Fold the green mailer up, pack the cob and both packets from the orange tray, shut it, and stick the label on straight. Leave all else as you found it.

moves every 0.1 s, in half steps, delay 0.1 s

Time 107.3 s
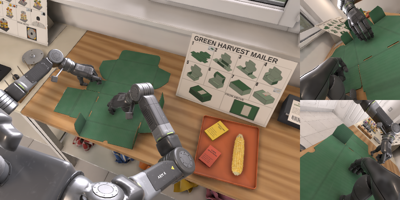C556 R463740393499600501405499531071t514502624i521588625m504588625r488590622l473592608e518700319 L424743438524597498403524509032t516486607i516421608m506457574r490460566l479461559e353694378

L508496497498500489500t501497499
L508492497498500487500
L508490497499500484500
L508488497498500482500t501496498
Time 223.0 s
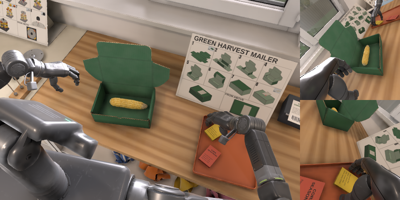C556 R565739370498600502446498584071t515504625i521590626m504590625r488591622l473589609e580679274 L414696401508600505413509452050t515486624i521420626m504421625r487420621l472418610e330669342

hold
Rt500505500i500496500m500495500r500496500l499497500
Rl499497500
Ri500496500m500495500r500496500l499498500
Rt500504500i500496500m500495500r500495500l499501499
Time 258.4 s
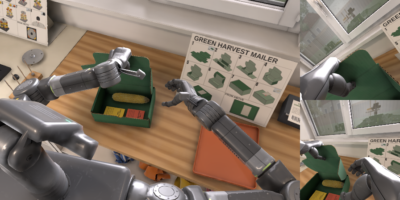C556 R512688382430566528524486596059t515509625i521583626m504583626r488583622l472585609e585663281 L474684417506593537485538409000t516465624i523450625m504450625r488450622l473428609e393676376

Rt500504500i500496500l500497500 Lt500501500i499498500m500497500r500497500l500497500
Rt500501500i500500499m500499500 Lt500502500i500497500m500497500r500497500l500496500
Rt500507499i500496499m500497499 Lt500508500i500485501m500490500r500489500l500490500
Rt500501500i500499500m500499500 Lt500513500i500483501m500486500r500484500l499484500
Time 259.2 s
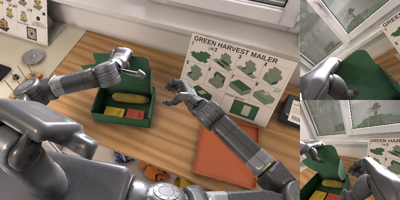C556 R512688382430566528524486596048t515516624i521578625m504579625r488580622l472582609e585663281 L475684417507592537485538409047t515486624i521424625m504424625r488423622l472405607e393676376

Lt500508500i500490500r500489500l500485490
Lt500502500m500495500l500488492
Ll499492494
hold
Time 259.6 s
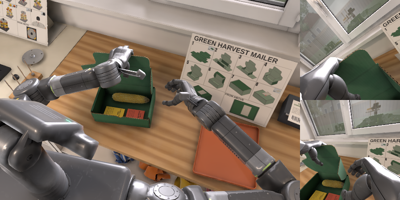C556 R512688382430566528524486596050t515514624i521579625m504579625r488580622l472582609e585663281 L475684417506592537485538409070t515496624i521411626m504411625r488411622l473389598e393676376

L496486502496500500500l499497497
L493442499489502501500l499498498
L487404500489502501500l499501501
L478392496496502502500l499508505e502436517
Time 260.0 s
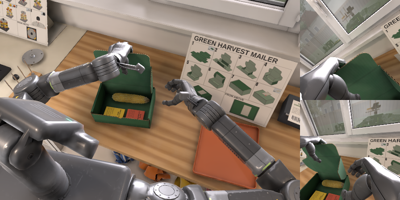C556 R512688382430566527524486596050t515514624i521579625m504579625r488580622l472582609e585663281 L474677417506594533484534407070t515496625i521411626m504411625r488410622l472389597e394673377

L458402498504500500500l500508506e477446512
L432422500510500497500l500506504
L411456496506500494500l500504503
L398488487501502488500l500505503
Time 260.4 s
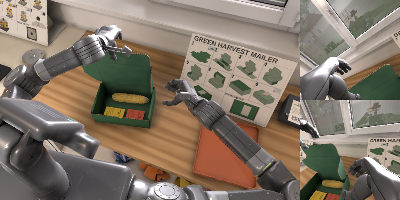C556 R513688382430566527524486596050t515514624i521579625m504579625r488580622l472582609e585663281 L464659417507593536484537408070t515496625i521411626m504411625r488410622l472397603e390663379

L392512476494502480500l500505503
L391522470488504474500l500504502e379544447
R494484501500500491500 L396526467487504471500l500503502
R486460508503500476500 L398528471485504467500l501503502
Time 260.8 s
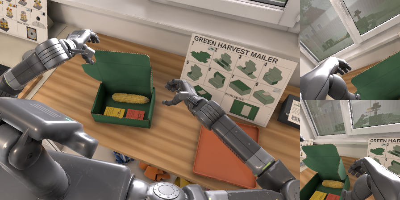C556 R512688382431567527524486596050t515514624i521579625m504579625r488580622l472582609e585663281 L442662413522593531487534407070t515496625i521411626m504411625r488410622l472402606e367670372

R475442518506500465500 L405530476484504466500l501504502
R466438525506500460500 L418536483486504465500l500503501
R458440532503502460500e472494608 L432544491486504465500l500503501
R454444536504504461500 L444550496486502465500
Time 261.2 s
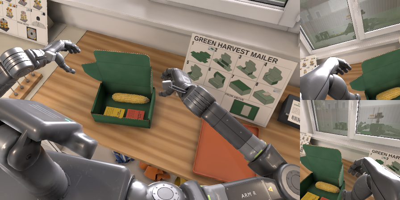C556 R508677386449581529520478595050t515514624i521579625m504579625r488580622l472582609e583664293 L424669408545587520492526404070t515496625i521411626m504411625r488410622l472407608e342677354

R448446542506506460500 L450552500487500464500
R441450546506508460500 L459554499487498464500l500501501
R432450555504510461500 L466558500487496464500
R425454563504512461500 L475562500487494464500l500500501
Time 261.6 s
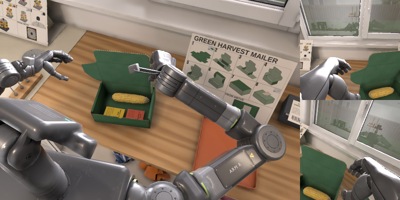C556 R499668395472590533517471594050t515514624i521579625m504579625r488580622l472582609e573660319 L416678408564576512497518402070t515496625i521411626m504411625r488410622l472409608e328679334

R420460566506512465500e391440609 L485564501488492465500e493526445
R418464567505510468500e387438590 L496566505491488466500e509546457
R417478561503508476500e387452572 L507562508492482468500
R414504551499506485500e396478556 L516558512490478469500
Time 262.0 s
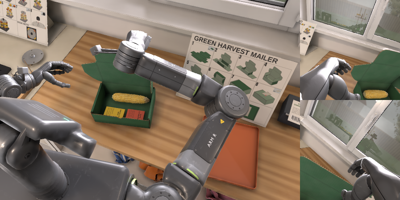C556 R482659411501593536516464592050t515514624i521579625m504579625r488580622l472582609e551648343 L413693410582556511508508401070t515496625i521411626m504411625r488410622l473410609e326685322

R424536536494504494500e416502538 L520546525493480470500
R443572521491502500500 L524536544497486470500
R465590512490500503500 L532522560503488471500
R484590509492500502500 L544514565506490477500
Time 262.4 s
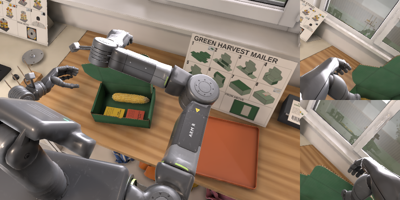C556 R468666418506594532517467593050t515514624i521579625m504579625r488580622l472582609e533647352 L417702415590539519520500402070t515496625i521411626m504411625r488410622l473410609e337701319

R494576506495500503500 L553508548505492484500
R498558501 L559504521
R499538498498500501500e501516497 L546500500
R501516497 L524498494
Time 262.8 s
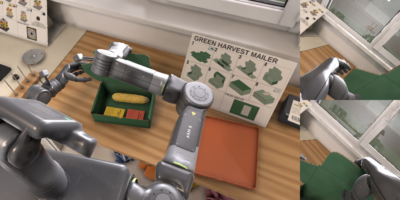C556 R465684420505596528517472594050t515514624i521579625m504579625r488580622l472582609e531657352 L429704425593527524525500403070t515496625i521411626m504411625r488410622l473410609e351712324

hold
hold
hold
hold
hold
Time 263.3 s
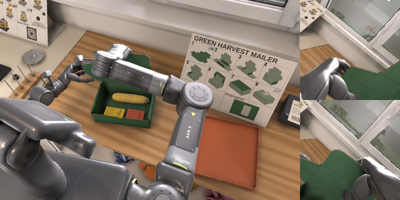C556 R465685420505596527517472594050t515514624i521579625m504579625r488580622l472582609e531657352 L430704425593527524525500403070t515496625i521411626m504411625r488410622l473410609e354713324

L503494496
L502494495
hold
hold
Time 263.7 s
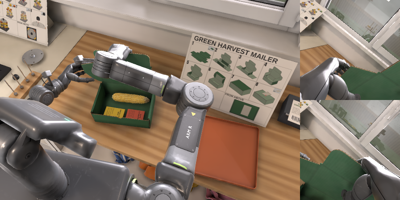C556 R465685420505596527517472594050t515514624i521579625m504579625r488580622l472582609e531657352 L430704425593527524525500403070t515496625i521411626m504411625r488410622l473410609e354713324

hold
Rt500505500i500495500m500495500r500495500l500495500
hold
Rt500505500i500495500m500495500r500495500l500495500
Rt500504500i500495500m500495500r500495500l500495500
Rt500503500i500495500m500495500r500495500l500495500
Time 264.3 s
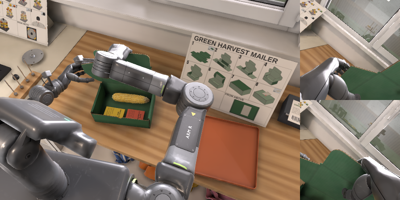C556 R465685420505596527517472594040t515519624i521574625m504574625r488575622l472577609e531657352 L430704425593527524525500403070t515496625i521411626m504411625r488410622l473410609e354713324

Rt500503500i500496500m500495500r500495500l500495500
Rt500504500i500496500m500495500r500495500l500495500
Rt500504500i500496500m500495500r500495500l500495500
Rt500504500i500496500m500495500r500495500l501495500
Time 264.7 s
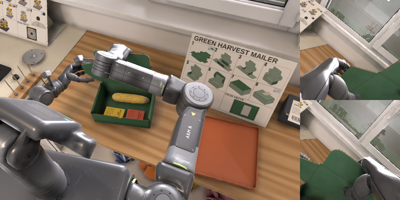C556 R465685420505596527517472594031t515523624i521569625m504568625r488569622l472570609e531657352 L430704425593527524525500403070t515496625i521411626m504411625r488410622l473410609e354713324

Rt500504500i500495500m500495500r500495500l501495500
Rt500504500i500495500m500495500r500495500l500495500
Rt500504500i500495500m500495500r500495500l500495500
Rt500504500i500495500m500495500r500495500l500495500
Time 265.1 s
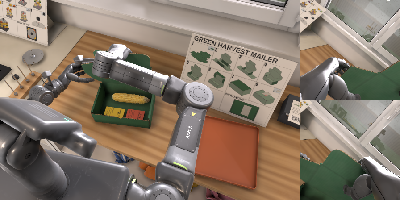C556 R465685420505596527517472594020t515527624i521563625m504562625r488562622l473564609e531657352 L430704425593527524525500403070t515496625i521411626m504411625r488410622l473410609e354713324

Rt500505500i500495500m500495500r500495500l500495500
Rt500505500i500495500m500495500r500495500l500495500
Rt500505500i500495500m500495500r500495500l500495500
Rt499505500i500495500m500495500r500495500l500496500
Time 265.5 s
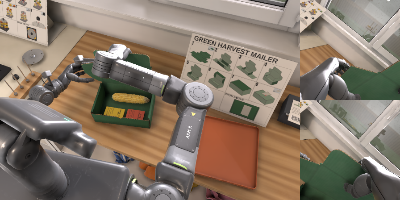C556 R465685420505596527517472594010t516532624i521557625m504556625r488557622l472558609e531657352 L430704425593527524525500403070t515496625i521411626m504411625r488410622l473410609e354713324

Rt499505500i500495500
Rt500506498i500497499m500499499r500495500
Rt502522491i499490495m500495497r500496498l501498499
Rt505535481i498483490m500491494r501494497l501497499
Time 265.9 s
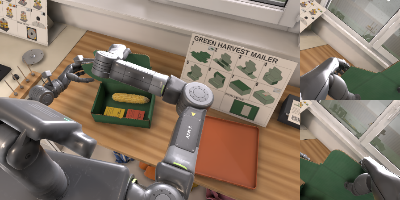C556 R465684420505596527517472595001t515536625i521551626m504552626r487552623l472554609e531657352 L430704425593527524525500403070t515496625i521411626m504411625r488410622l473410609e354713324

Rt506539477i498482490m501490494r501492496
R502502499t506539478i498481490m501489494r501493497
R502506499
R502508499r502492496
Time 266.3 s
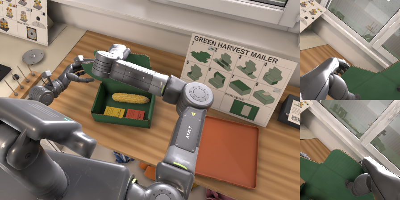C556 R465685420505596527517472595000t515538624i521550624m505551625r487551622l472553609e531657352 L430704425593527524525500403070t515496625i521411626m504411625r488410622l473410609e354713324

Rl501497499
hold
hold
L504500482500494500500
